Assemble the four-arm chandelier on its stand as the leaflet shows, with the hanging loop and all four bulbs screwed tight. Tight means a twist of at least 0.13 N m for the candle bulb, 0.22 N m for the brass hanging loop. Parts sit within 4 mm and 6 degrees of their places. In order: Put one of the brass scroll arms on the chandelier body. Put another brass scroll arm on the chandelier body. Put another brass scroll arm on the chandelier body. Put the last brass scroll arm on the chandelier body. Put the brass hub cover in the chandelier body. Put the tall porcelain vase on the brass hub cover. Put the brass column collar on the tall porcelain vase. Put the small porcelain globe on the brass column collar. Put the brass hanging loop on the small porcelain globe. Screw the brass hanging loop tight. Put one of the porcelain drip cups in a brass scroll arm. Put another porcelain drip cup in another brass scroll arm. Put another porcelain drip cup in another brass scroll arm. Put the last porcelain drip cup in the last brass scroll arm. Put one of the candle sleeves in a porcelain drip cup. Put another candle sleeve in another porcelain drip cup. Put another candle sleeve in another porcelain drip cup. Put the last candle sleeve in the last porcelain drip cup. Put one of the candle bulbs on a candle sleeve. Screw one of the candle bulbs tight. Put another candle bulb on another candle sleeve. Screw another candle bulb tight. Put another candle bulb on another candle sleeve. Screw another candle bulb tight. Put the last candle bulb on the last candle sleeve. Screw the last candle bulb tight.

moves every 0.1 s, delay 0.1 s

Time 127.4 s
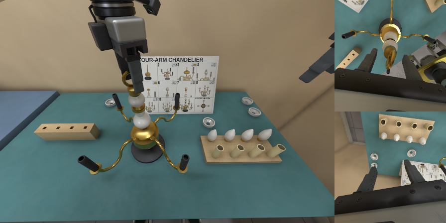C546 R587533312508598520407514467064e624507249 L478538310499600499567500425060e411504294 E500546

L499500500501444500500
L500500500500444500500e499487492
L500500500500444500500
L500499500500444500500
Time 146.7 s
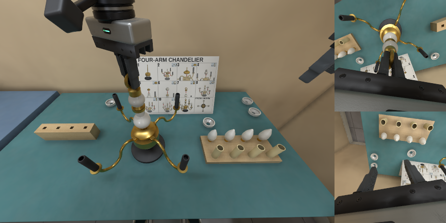C546 R587533312508598520407514467064e624507249 L478539310500600500422500563007e411488284 E500546

L501500501499556500500
L501500501499556500500e500512508
L501500501499556500500
L501500501499556500500
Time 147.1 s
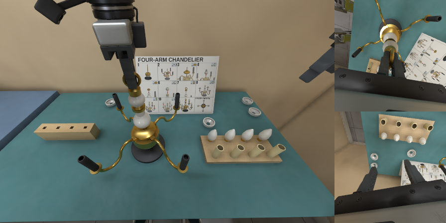C546 R587532312508598520407514467064e624507249 L478539310500600500496500600007e410494288 E500546

L501500500499556500500e501511507
L501500500499556500500
L501500500499556500500
L501500500499556500500e501506504
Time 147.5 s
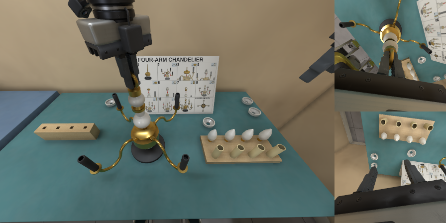C546 R587532312508598520407514467064e624507249 L478539310500600500572500569007e410499291 E500546

L500500500499556500500e500501501
L500500500499556500500e502502502
L500500500499556500500e500499500
L500500500499556500500
